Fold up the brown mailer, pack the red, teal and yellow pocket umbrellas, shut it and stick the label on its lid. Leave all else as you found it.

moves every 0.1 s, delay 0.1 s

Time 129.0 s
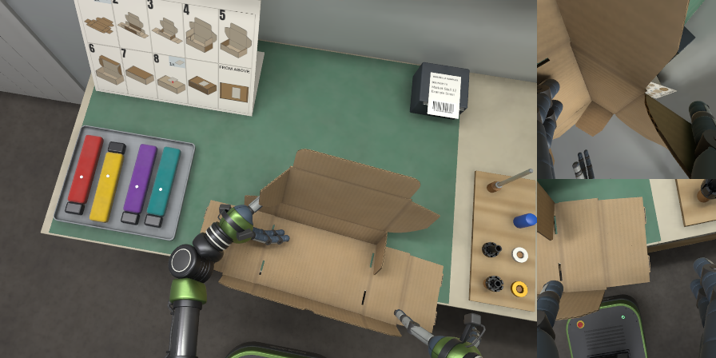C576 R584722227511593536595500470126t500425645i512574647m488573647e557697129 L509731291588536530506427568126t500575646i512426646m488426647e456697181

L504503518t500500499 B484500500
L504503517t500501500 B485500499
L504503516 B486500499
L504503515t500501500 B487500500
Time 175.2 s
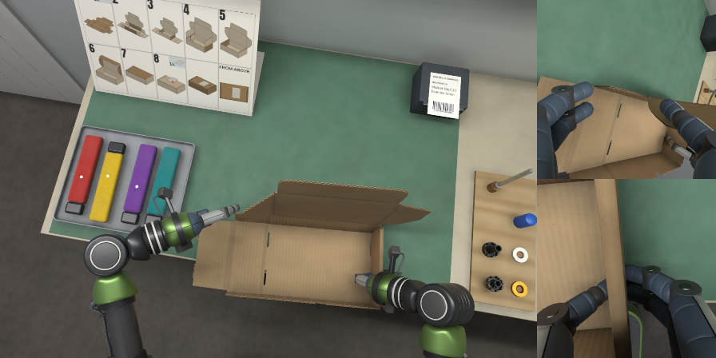C576 R562743254506598520599496490004t500484644i512505646m488505645e564694155 L473716287554575537579439509068t500543646i512459647m488458647e446692181

R500503499 L496495480507506519500t500490499i500508499m500508499
R500503499 L497495480507505518500t500502500i500499500m500499500
L498495481507505518500
L498495482507505518500
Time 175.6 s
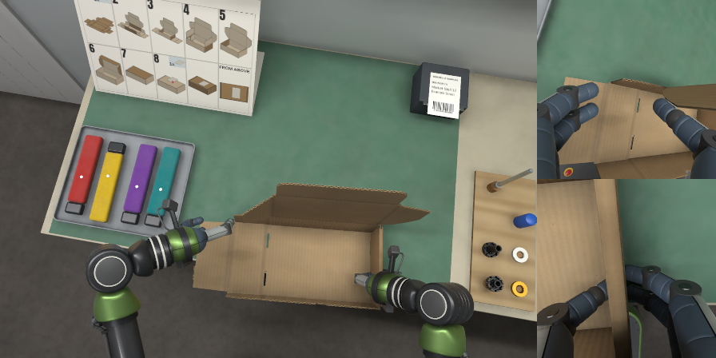C576 R562744254506598521599496491003t500484644i512505645m488505645e564694155 L471714281540582541590457499057t500537645i512463646m488463646e447694176

L501494484507505519500
R500502499 L504494488506504519500
Rt500520491i500482491m500486493 L511494494506502519500
L517494500505500519500
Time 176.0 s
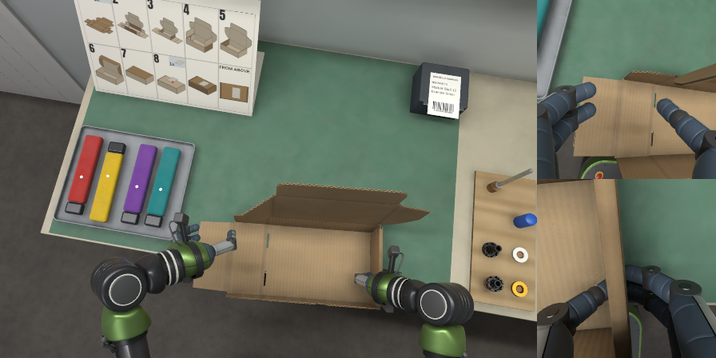C576 R562744254506598521599496491003t500484644i512505645m488505645e564694155 L471713276524585546597478491061t500540645i512462646m488461646e450696171

L520495508504499517500
L519495515503499515500
L514497523
L509498527
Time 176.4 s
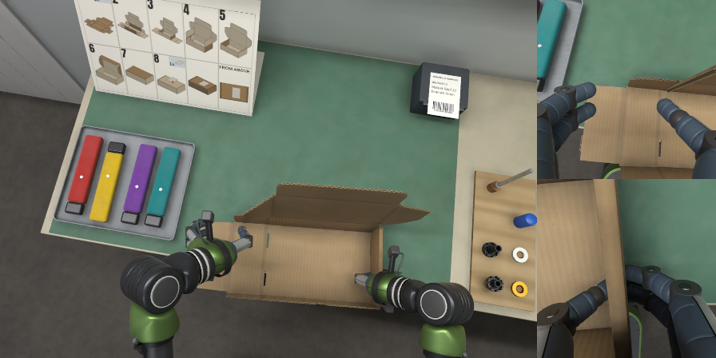C576 R562744254506598521599496491003t500484644i512505645m488505645e564694155 L477711279506586551600498491061t500540645i512461646m488461646e453695171

L505500529500500501500
L504500528
L504500524
L503501518500500500500
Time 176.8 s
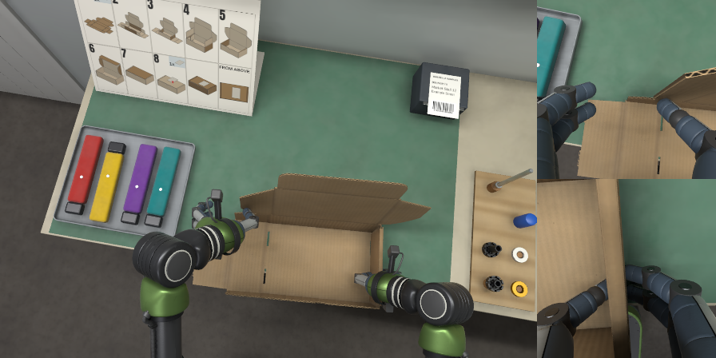C576 R562744254506598521599496491003t500484644i512505645m488505645e564694155 L479711289505586550600500491062t500540645i512461646m488461646e454693180

Ri500481490 L502505511499500500500
L499510505
L497517502499500500500
L495524501498500501500
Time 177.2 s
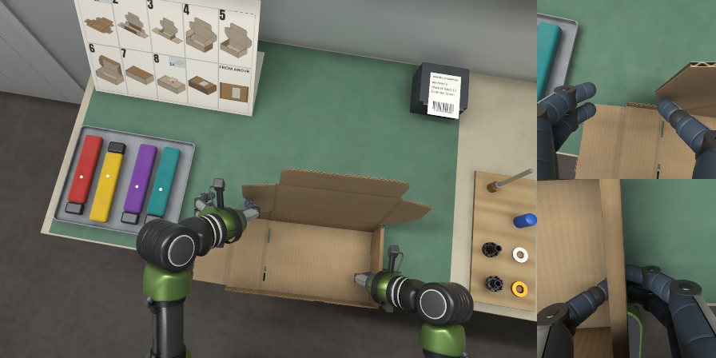C576 R562744254506598521599496490003t500484644i512505646m488504645e564694155 L479713293505587550600500491062t500540645i512461646m488461646e454691185

L494530501
L494534501498499500500
L496535499498499500500
Ri500481489m500487494 L498534498
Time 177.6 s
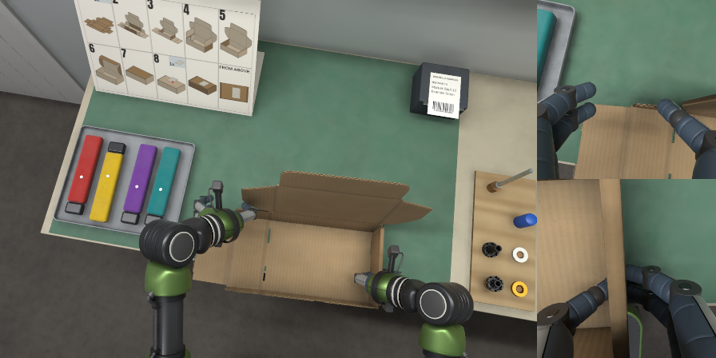C576 R562744254506598521599496490003t500484644i512505646m488504645e564694155 L477724294504588548600500491062t500540645i512461646m488461646e454692184

L499532497499500500500
L500530497
L499535494497500502500
L499537494
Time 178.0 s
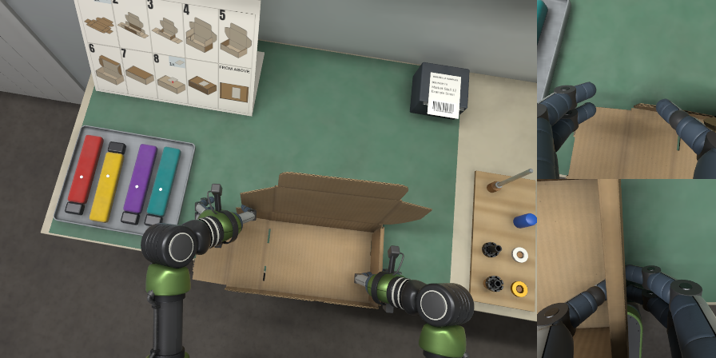C576 R562743254505598521599497490003t500484644i512505645m488504645e564693155 L477729294507587549600497492060t500539644i512461646m488461646e453692183

L499537494t500502502
L499536494495501506500t500503503
Lt500503504
R500502503500500500500 L500503503499500501500t500502504m500501500
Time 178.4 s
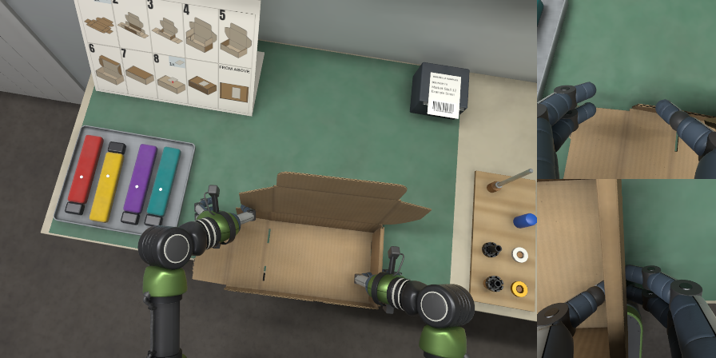C576 R561743254505597522599497490003t500484644i512505645m488504645e564693156 L477730294510586550599493492060t500539643i512461646m488461646e453692183

Lt500502504
L502503504500500503500t500502504
hold
hold
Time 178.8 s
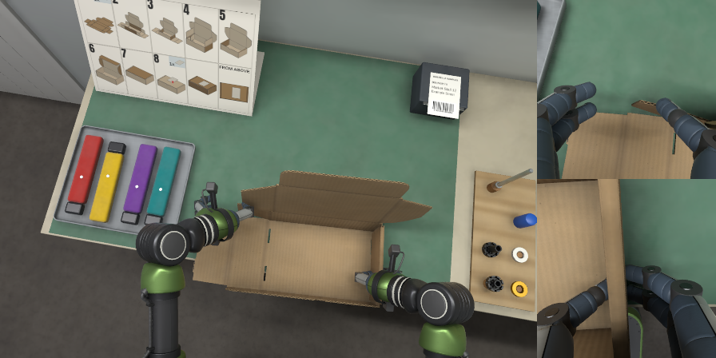C576 R562743255505598521599497490003t500484644i512505645m488504645e564694155 L477729296512586550599490492061t500539647i512461646m488462647e452692183

L500505497
L498504499499501504500t500502500
L495504502499502505500t500502499
L491503506498504507500
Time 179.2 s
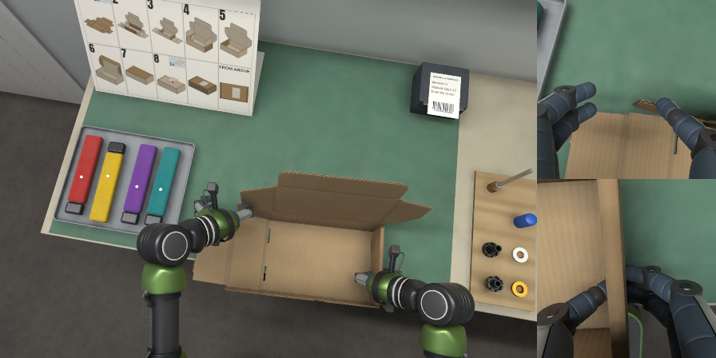C576 R562743254506597522599497490003t500484644i512505645m488504645e564694155 L477729295510586550599493492061t500540647i512461646m488462647e453692183

L487502509498505509500t500500499
L486505512498504509500t500497499
L488506515498503507500t500497499
L490510515497502504500
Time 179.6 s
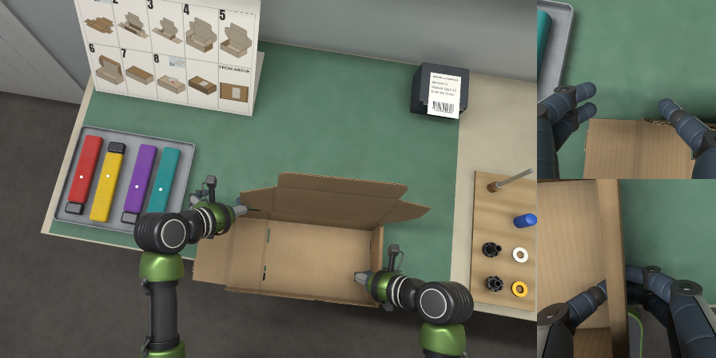C576 R562743255505598521599497490003t500484644i512505645m488504645e564694155 L473730299506588548599501487062t500541646i512461646m488462647e452690187

L493513516497501503500
L500515513497500501500
L507516508498500501500
L512515500498500500500
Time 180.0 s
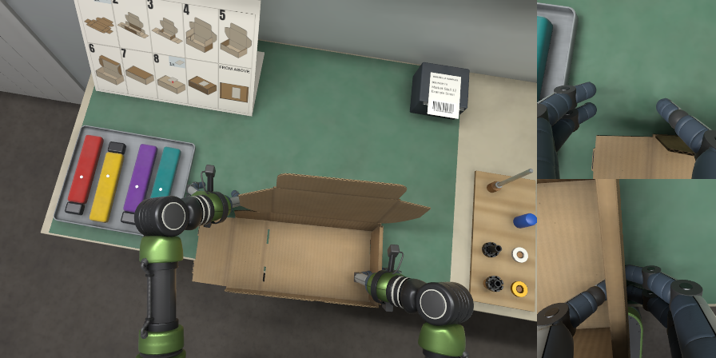C576 R561743255505597522599497490003t500484644i512505645m488504645e564694155 L471735304503590544599503486061t500540646i512461646m488462647e452687195

L513513493498500501500
L513512486
L512511482499500500500
L508508479499500500500
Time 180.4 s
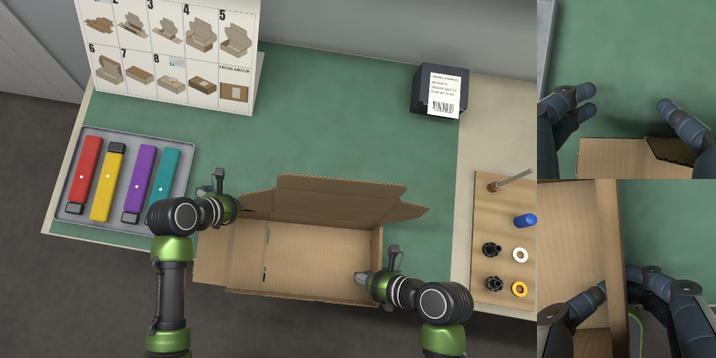C576 R562743255505597522599497490003t500484644i512505645m488504645e564694155 L475740302503591542599504486061t500540646i512461646m488462647e454686195

L504504477
L501501475
R500499499500500500500 L501499473
L503498472
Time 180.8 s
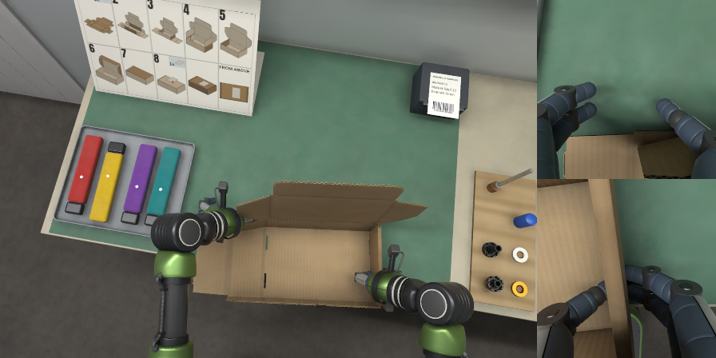C576 R562743254506598521599496490004t500485644i512505645m488506646e564694155 L477742295503591542599503486060t500539646i512461646m488462647e454690188

R499499500 L506498472
L510498473
L513497476501500501500
Rt500518492i500480489m500483492 L516497478
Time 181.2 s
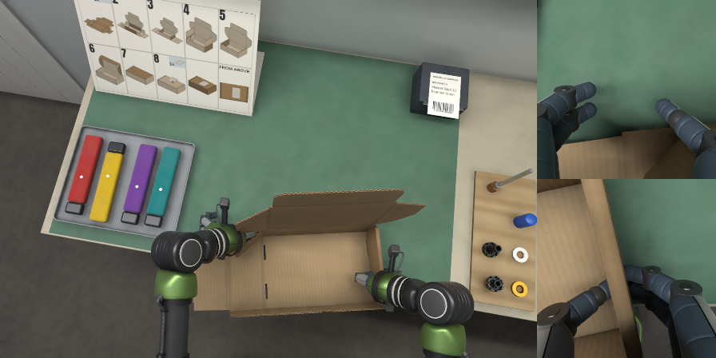C576 R562744254506598521599496490004t500486644i512505645m488507647e564693155 L478741286504591542599503486060t500539646i512461646m488462647e454693180

L519498479
Rm500481491 L522500481501500501500t500502500
L523500485
L522500489502500500500
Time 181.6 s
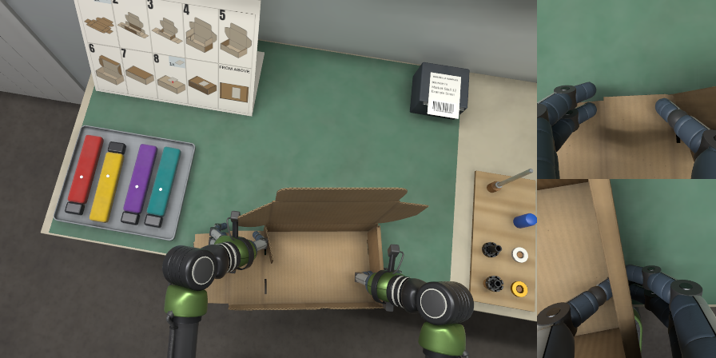C576 R562743255506598521599496490003t500486644i512505645m488506646e564693156 L484740279503590542599503486060t500539646i512461646m488462647e455695173

Ri500479488m500484492 L521499493503500500500
L517499495504500500500
L513499496
L508499498
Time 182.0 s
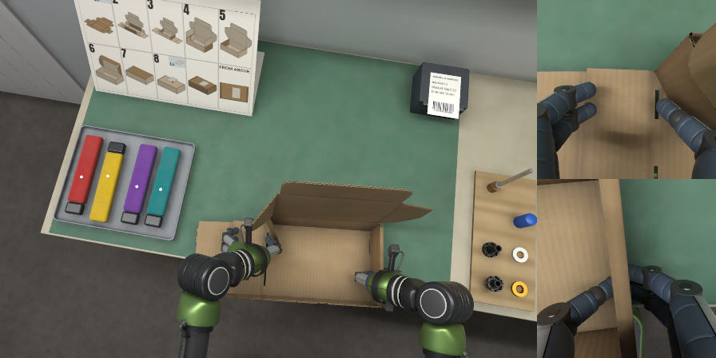C576 R562743255506598521599496490003t500485644i512506646m488506646e564693156 L491740277504589545599503486061t500540646i512461646m488462647e456696170

L504499499502500501500t500501499
hold
hold
hold
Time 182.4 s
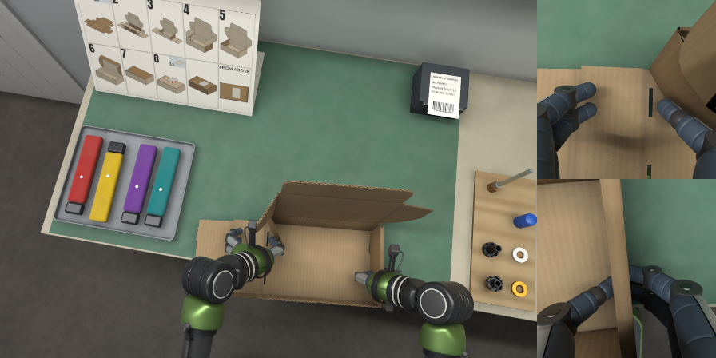C576 R562743255506598521599496490003t500485644i512506646m488506646e564693155 L492740277504588547599503486061t500540645i512461646m488462647e456696169

L500498498503500500500
L500496497506500499500t500500501
L500494495509499498500
L500492494512498498500t500500501
L502491494515498497500
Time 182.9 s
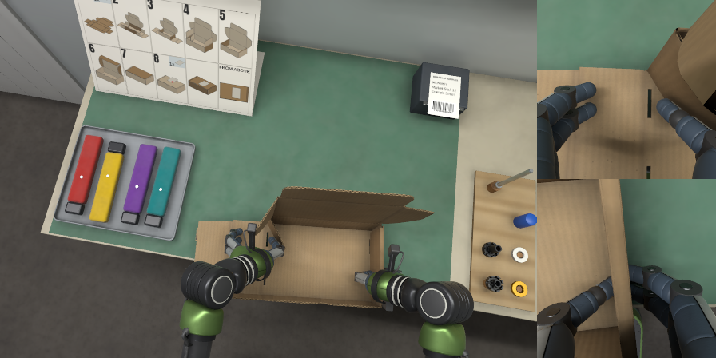C576 R562743255506598521599497490003t500485644i512506645m488506646e564693155 L492739276505586551599502486061t500540645i512461646m488462647e455697165

L504493494517498497500
L509496498516498498500
L514500502514499499500
L518501506
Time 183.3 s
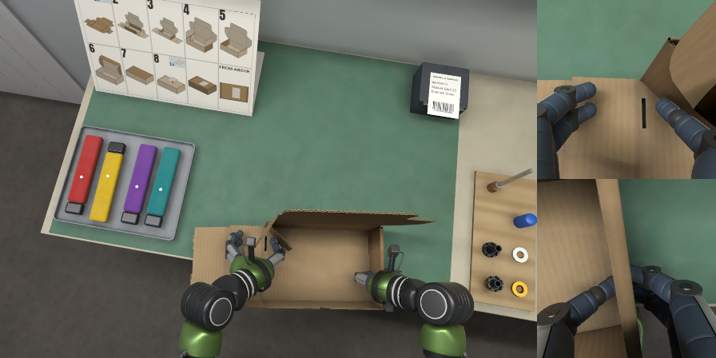C576 R562743255505597522599497490003t500485644i512505645m488506646e564693155 L493737275507576565599500489060t500539646i512461646m488462647e454698157

L518502507
L517501510502500500500
L515501511
L513500512
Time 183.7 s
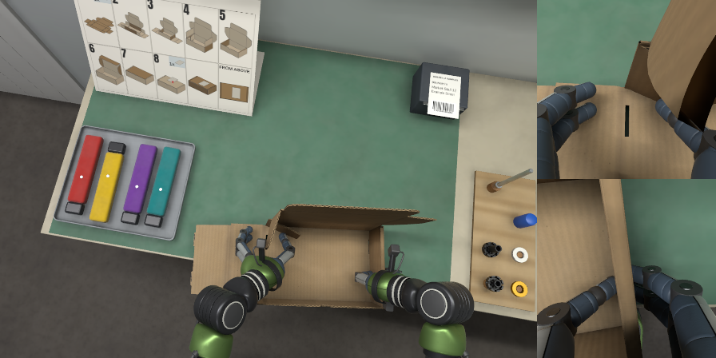C576 R562743255505598521599497490003t500485644i512506645m488506646e564693155 L499738278507571570599500489060t500539646i512461646m488462647e454698157

L510501511
L508501509t500502499
L506500507
hold
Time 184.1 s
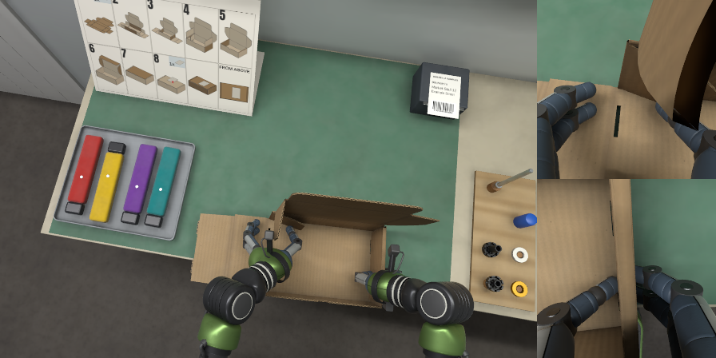C576 R562744255506598521599497490003t500485644i512506646m488505646e564693155 L503738282508571570599500489060t500539646i512461646m488462647e456697162

Lt500501500
Rt500518492i500477487
L500499500
hold
